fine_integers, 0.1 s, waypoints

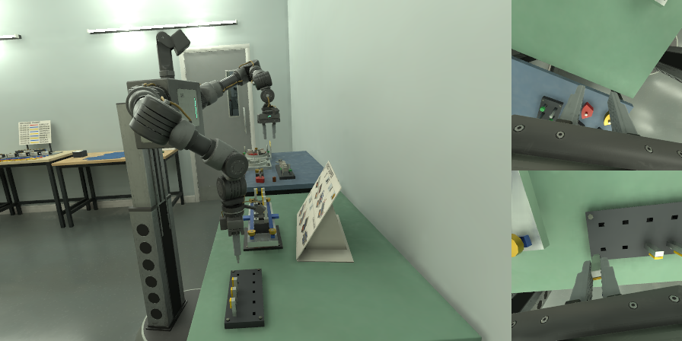R 420 -451 99, 0 0 -100, 30 -95 0, 13. L 451 268 362, 0 0 -100, -93 -36 0, 36. Base. Camera 645 -1278 552, -17 96 -23, 98 16 -6
41990,-45064,9869,-31006,-4782,-38,1312,45105,26815,36171,-25860,17802,28,3612,0,0,0

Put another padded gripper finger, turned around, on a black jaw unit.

42324,-40955,13869,-29708,-10209,-1,11,45159,26842,36123,-25776,17924,31,3706,-2,-1,0
